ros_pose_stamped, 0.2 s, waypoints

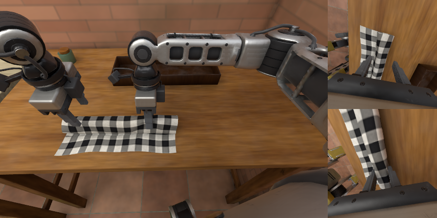R 377 -71 40, -19 6 -98, 93 -31 -20, 31. L 428 106 94, 11 -3 -99, 94 -32 11, 58. Base. Head -19 50. Camera 112 -25 414, 60 -21 -77, -32 -95 0
right_pose: {position: {x: 0.3768, y: -0.0708, z: 0.0402}, orientation: {x: -0.808, y: -0.581, z: 0.058, w: 0.081}}
right_gripper: {position: 0.0310}
left_pose: {position: {x: 0.4277, y: 0.1061, z: 0.0941}, orientation: {x: 0.812, y: 0.581, z: 0.035, w: 0.045}}
left_gripper: {position: 0.0580}
base: {forward: 0.0000, left: 0.0000, turn_left: 0.000}
head: {pan: -0.329, tilt: 0.881}

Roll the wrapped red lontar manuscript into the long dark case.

right_pose: {position: {x: 0.3690, y: -0.0686, z: 0.0389}, orientation: {x: -0.813, y: -0.582, z: -0.008, w: -0.012}}
right_gripper: {position: 0.0210}
left_pose: {position: {x: 0.4333, y: 0.1040, z: 0.0936}, orientation: {x: 0.812, y: 0.582, z: -0.026, w: -0.037}}
base: {forward: -0.0002, left: 0.0000, turn_left: 0.000}
